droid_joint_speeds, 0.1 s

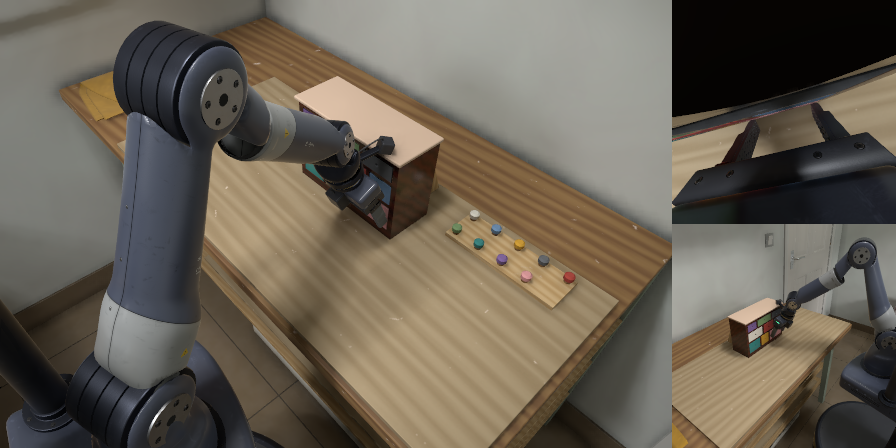R joints -27 34 94 -14 29 27, 533 213 64, 42 8 -91, 18 -98 0, 76. Torso joints 398. Base. Camera 116 -354 747, 37 59 -72, 85 -52 1

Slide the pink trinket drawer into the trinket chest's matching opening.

[0.08, -0.10, 0.16, 0.04, -0.07, -0.10, 0.31, 0.000, 0.000, 0.000, 0.00]
